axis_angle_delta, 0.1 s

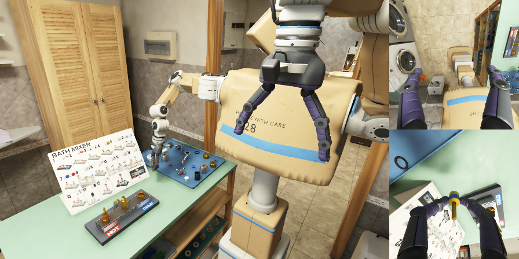R 129 -549 118, 18 -10 -98, 48 88 0, 17, tips 0 -17 145, 0 16 146. L 387 120 594, 1 0 -100, 0 -100 0, 126, tips 0 75 146, 0 -74 147. Base. Camera 739 219 759, -71 -58 -40, -63 77 1

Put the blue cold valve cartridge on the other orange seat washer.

right position: 5.0 2.3 0.2; rotation: 0.00 0.00 1.00 19.9; gripper: 0.2; thumb: 0.0 1.4 -0.5; index: 0.0 -2.0 -0.8
left position: 0.0 0.0 0.0; rotation: -0.88 0.48 0.03 0.1
base: 0.0 0.0 0.0
